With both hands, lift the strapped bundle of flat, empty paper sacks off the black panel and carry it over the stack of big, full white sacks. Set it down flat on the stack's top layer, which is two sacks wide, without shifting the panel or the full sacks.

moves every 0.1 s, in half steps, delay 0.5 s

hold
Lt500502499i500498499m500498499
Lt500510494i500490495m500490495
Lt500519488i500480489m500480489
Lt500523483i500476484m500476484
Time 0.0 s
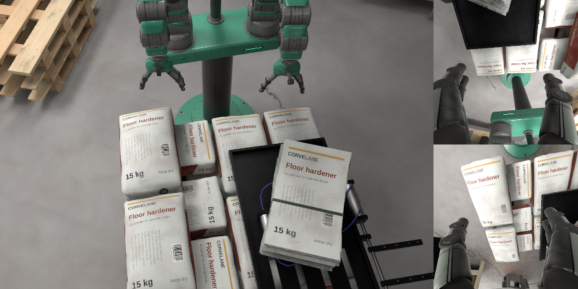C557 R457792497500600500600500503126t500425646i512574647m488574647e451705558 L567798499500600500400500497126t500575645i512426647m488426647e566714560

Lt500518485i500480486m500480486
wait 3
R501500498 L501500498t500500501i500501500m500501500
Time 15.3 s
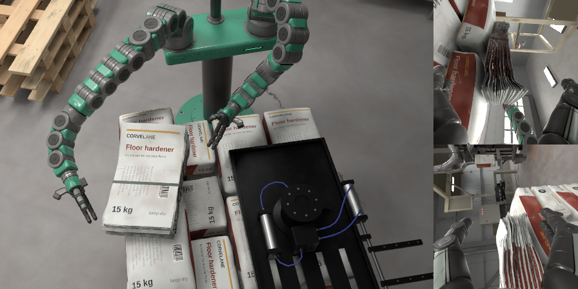C557 R387855401552512416494599511119t500432645i512567647m488568646e381823510 L501849482440500420500400499126t500597630i512403632m488403632e576796542

hold
hold
hold
hold
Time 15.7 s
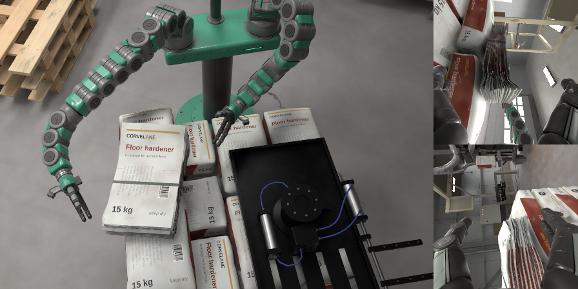C557 R383854402552512416494599511119t500432645i512567647m488568646e378825512 L505846484439500421500400500126t500597630i512403632m488403632e582793544

hold
hold
hold
hold
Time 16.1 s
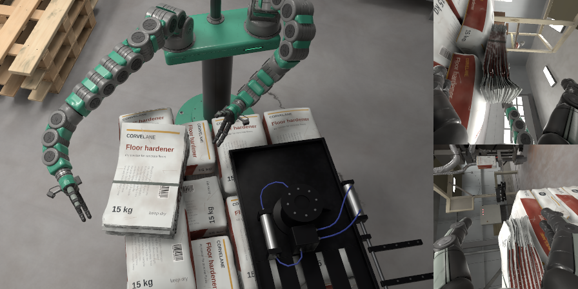C557 R383854402552512416494599510119t500432645i512567647m488568646e378825512 L505846484439500421500400500126t500597630i512403632m488403632e582794544

hold
hold
hold
hold
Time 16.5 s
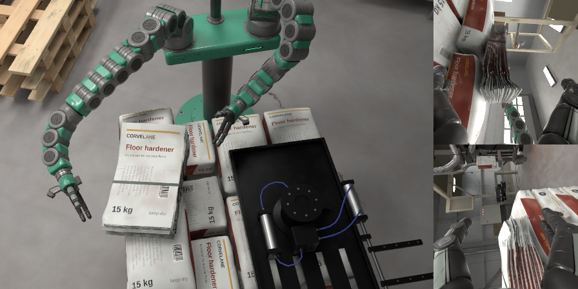C557 R383854402552512416494599510119t500432645i512567647m488568646e378825512 L505846483439500421500400500126t500597630i512403632m488403632e582793544

done
